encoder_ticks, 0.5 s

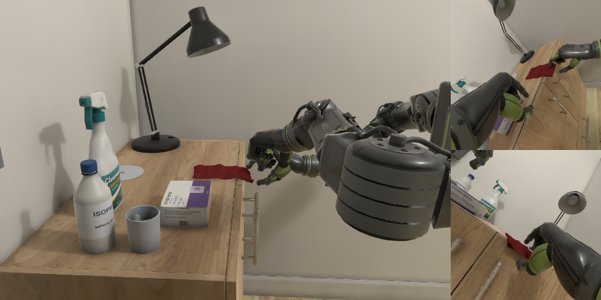R joints -18 74 -19 124 -67 -45 126, 466 -331 0, 86 5 -51, 51 3 86, 27, tips 15 18 124, 15 75 125, 6 44 75, -10 41 66, -21 39 59. L joints 96 20 -91 112 49 -50 60, 446 -121 91, 22 -26 -94, -60 72 -34, 10, tips 15 -29 124, 15 -64 126, 7 -44 74, -10 -40 66, -22 -39 60. Torso joints 208. Camera 484 678 405, 6 -95 -32, -100 -7 0
1848,2890,1831,3460,1288,1536,3485,27,15,18,124,15,75,125,6,44,75,-10,41,66,-21,39,59,3135,2279,1009,3327,2601,1477,2731,10,15,-29,124,15,-64,126,7,-44,74,-10,-40,66,-22,-39,60,208

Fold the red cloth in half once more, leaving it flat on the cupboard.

1951,2824,1807,3405,1318,1615,3435,20,15,23,124,15,70,125,6,44,75,-10,41,65,-21,39,59,3135,2279,1009,3327,2601,1477,2731,10,15,-29,125,15,-64,126,7,-44,74,-10,-40,66,-22,-39,60,208
